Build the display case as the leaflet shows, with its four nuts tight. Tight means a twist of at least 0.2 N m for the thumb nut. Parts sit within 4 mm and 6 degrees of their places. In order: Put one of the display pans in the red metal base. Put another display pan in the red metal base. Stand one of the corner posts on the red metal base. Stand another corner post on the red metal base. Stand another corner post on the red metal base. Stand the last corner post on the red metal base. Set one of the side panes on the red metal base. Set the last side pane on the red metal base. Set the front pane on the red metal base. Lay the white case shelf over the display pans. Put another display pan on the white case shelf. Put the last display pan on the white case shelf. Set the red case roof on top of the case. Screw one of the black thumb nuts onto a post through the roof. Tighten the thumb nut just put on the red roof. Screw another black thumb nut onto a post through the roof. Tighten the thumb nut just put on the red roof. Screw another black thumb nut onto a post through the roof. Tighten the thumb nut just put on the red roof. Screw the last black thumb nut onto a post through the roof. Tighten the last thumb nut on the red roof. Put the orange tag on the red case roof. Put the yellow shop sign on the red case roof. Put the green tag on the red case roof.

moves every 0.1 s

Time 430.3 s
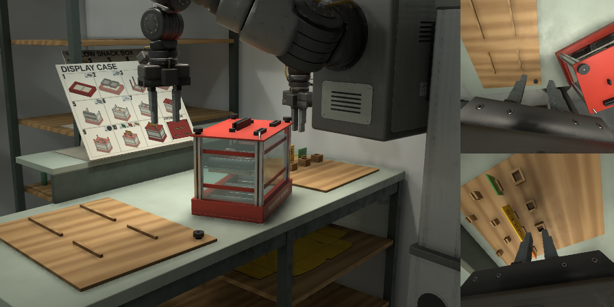C513 R555579690500600500562500422020e604488659 L461550556500600500588500548042e446461500

L500514477500486500500
L504520479500485500495
L509525481499484500500
L513529483499483500500
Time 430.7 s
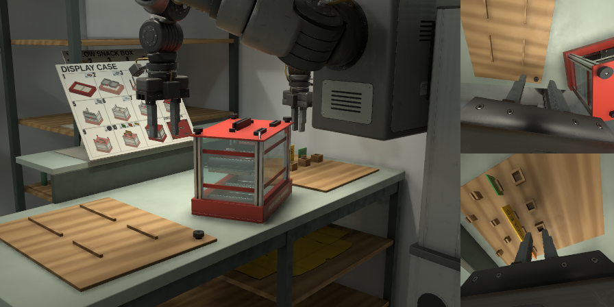C513 R555579690500600500562500422020e604488659 L462557547500600500576500565041e444466494

L517532484500482500500
L518533484500481500500
L518535485500481500500e495520506
L518535486500481500500e495520509
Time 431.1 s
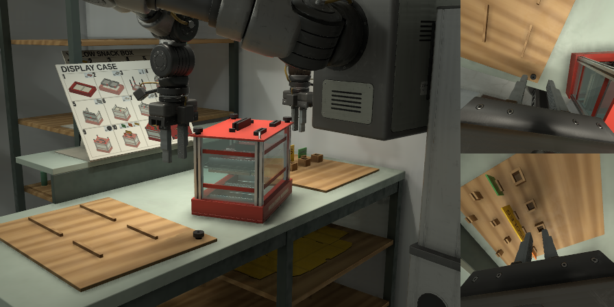C513 R556579690500600500562500422020e604488659 L469570541500600500557500582039e441474495

L518534488500481500500e494525509
L517532488500482500500e493532506
L515531488500483500500
L514530488501484500500
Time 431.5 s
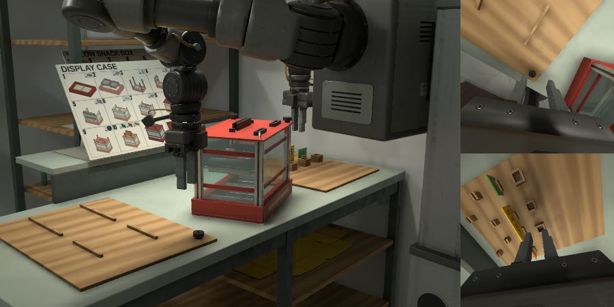C513 R556579690500600500562500422020e604488659 L476584536500600500534500594039e439486498

L512527490501486500500
L511525491500488500500
L509526492500490500500
L508527493500493500500
